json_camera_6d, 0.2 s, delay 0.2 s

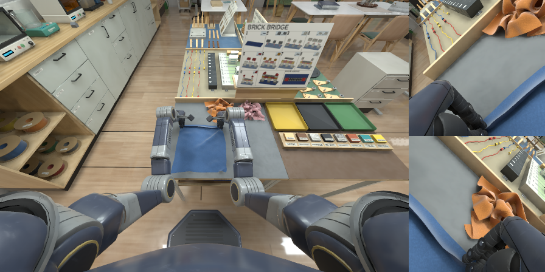R 96 -60 810, 0 58 82, -15 -81 57, 0, tips 16 40 125, 27 49 125, 5 49 125, -10 43 56, -22 41 51. L -131 -66 819, 1 58 82, -15 81 -57, 0, tips 14 -37 125, 19 -48 125, 6 -47 126, -10 -42 56, -22 -41 51. Base. Head 0 54. Camera 644, 0 -58 -81
{"right": {"position": [0.096, -0.060, 0.810], "rotation": [-0.989, 0.119, -0.089, -0.148, -0.807, 0.571], "gripper": 0.000, "thumb": [0.016, 0.040, 0.125], "index": [0.027, 0.049, 0.125], "middle": [0.005, 0.049, 0.125], "ring": [-0.010, 0.043, 0.056], "little": [-0.022, 0.041, 0.051]}, "left": {"position": [-0.131, -0.066, 0.819], "rotation": [0.989, 0.117, -0.094, -0.150, 0.810, -0.568], "gripper": 0.000, "thumb": [0.014, -0.037, 0.125], "index": [0.019, -0.048, 0.125], "middle": [0.006, -0.047, 0.126], "ring": [-0.010, -0.042, 0.056], "little": [-0.022, -0.041, 0.051]}, "base": [0.000, 0.000, 0.000], "head": [0.001, 0.949]}

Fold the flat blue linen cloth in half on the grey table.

{"right": {"position": [0.096, -0.060, 0.807], "rotation": [-0.989, 0.119, -0.088, -0.148, -0.807, 0.572], "gripper": 0.000, "thumb": [0.019, 0.071, 0.110], "index": [0.019, 0.035, 0.119], "middle": [0.005, 0.037, 0.117], "ring": [-0.010, 0.044, 0.056], "little": [-0.021, 0.041, 0.052]}, "left": {"position": [-0.132, -0.068, 0.813], "rotation": [0.989, 0.118, -0.094, -0.150, 0.808, -0.569], "gripper": 0.000, "thumb": [0.019, -0.071, 0.110], "index": [0.020, -0.036, 0.119], "middle": [0.005, -0.033, 0.117], "ring": [-0.010, -0.043, 0.056], "little": [-0.021, -0.041, 0.051]}, "base": [0.000, 0.000, 0.000], "head": [0.002, 0.949]}
